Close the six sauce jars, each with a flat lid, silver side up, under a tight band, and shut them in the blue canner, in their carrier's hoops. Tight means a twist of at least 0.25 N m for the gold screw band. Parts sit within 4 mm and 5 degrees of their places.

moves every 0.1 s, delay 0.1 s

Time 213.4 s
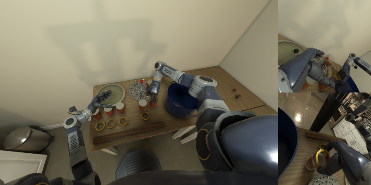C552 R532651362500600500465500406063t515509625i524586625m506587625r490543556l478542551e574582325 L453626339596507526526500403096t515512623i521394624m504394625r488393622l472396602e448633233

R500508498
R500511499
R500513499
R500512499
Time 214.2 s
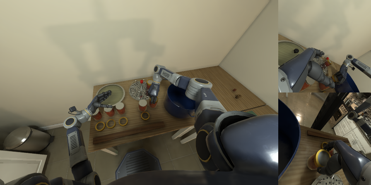C552 R532659362500600500465500406063t515509625i524586625m506587625r490543556l478542551e572585325 L453626339596507526526500403096t515512623i521394624m504394625r488393622l472396602e448633233

R500502498500505500500
R500502498500510500500
R500502498500516500500t504536493
R500502498500524500500e520505489
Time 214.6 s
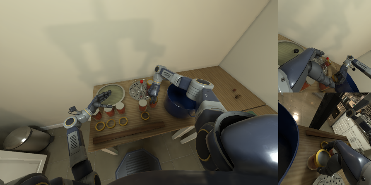C552 R532659362500600500458500409063t514509625i524586625m506587625r490543556l478542551e573586324 L453626339596507526526500403096t515512623i521394624m504394625r488393622l472396602e448633233

R500503498500532500500
R500503498500543500500
R500503498500553500500e542517462
R500503498500557500500
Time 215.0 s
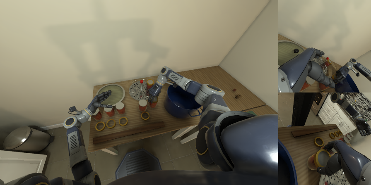C552 R532659361501600500421500439063t515509625i524586625m506587625r490543556l478542551e586590316 L453626339596507526526500403096t515512623i521394624m504394625r488393622l472396602e448633233

R500503498500556500500e534516455
R500503499501552500500
R500503499500548500500
R500503498500545500500e509516469
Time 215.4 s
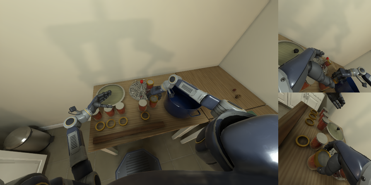C552 R532659362501600500401501517063t515509625i524586625m506587625r490543556l478542551e600596298 L453626340596507526526500403096t515512623i521394624m504394625r488393622l472396602e448633234

R500503499500542500500e501520472
R499503499500541500500
R499503499500542500500
R499502499500544500500
